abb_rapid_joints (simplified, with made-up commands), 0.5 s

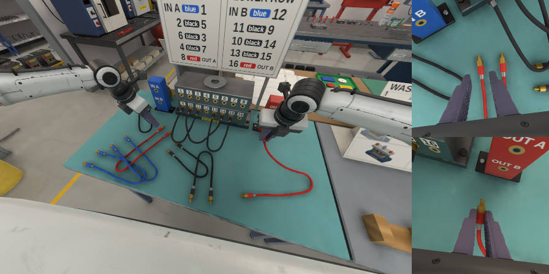R joints 83 40 -90 105 68 -80 67, 517 -160 929, 29 0 -96, 0 -100 0, 15. L joints 94 62 -104 98 88 -63 9, 524 320 924, 24 -13 -96, -46 -89 0, 33. Torso joints 401. Base. Head 10 52. Camera 144 13 1363, 61 11 -79, 17 -98 0
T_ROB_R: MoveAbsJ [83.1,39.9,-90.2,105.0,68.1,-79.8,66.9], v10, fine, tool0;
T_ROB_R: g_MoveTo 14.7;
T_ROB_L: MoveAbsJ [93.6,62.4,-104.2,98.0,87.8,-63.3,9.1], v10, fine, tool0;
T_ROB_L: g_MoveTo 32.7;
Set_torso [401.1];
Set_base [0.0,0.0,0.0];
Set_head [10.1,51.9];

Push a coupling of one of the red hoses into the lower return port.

T_ROB_R: MoveAbsJ [84.7,37.3,-91.5,93.2,70.0,-78.2,64.4], v150, fine, tool0;
T_ROB_R: g_MoveTo 0.0;
T_ROB_L: MoveAbsJ [94.2,62.5,-104.0,98.3,88.1,-64.0,9.2], v10, fine, tool0;
Set_torso [396.1];
Set_head [10.0,51.8];
